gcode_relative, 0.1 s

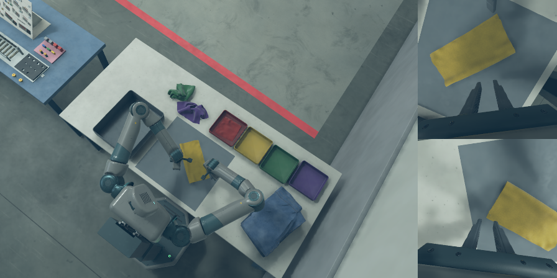R 507 -140 867, 0 3 -100, 29 96 3, 34. L 437 75 885, 5 2 -100, -84 -54 -5, 35. Base. Camera 30 -339 2976, 30 16 -94, 58 -81 5

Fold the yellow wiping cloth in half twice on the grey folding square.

T1 G91 G1 X-0.3 Y0.6 Z-1.4 A0.1 B-0.1 C3.0 S33.6
T2 G91 G1 X-4.7 Y-5.3 Z-1.4 A0.2 B0.0 C-3.0 S34.6
